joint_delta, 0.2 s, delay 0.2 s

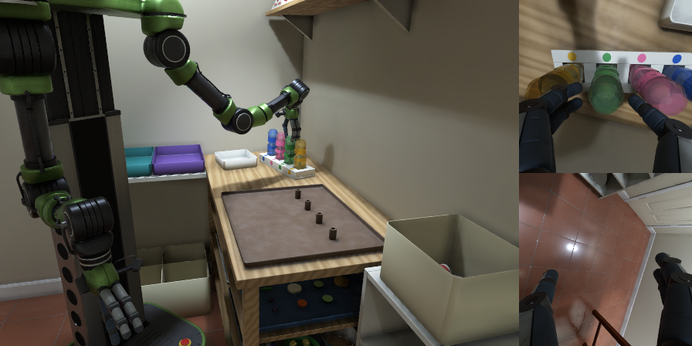R joints 14 -11 117 0 -103 0, 471 -319 829, 66 -17 -73, 71 -18 68, 126, tips 0 -75 146, 12 74 147, -12 74 147. L joints 70 40 73 -38 -99 -114, 231 829 971, 2 1 -100, -83 55 -2, 62, tips 0 40 145, 12 -39 146, -12 -38 146. Torso joints 618. Base. Camera 994 -642 1350, -51 80 -32, 84 54 0

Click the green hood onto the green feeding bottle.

R500500500500500500500i500500500m500500500 L469456669493422393501t500501500i500500500m500500500 B500500500
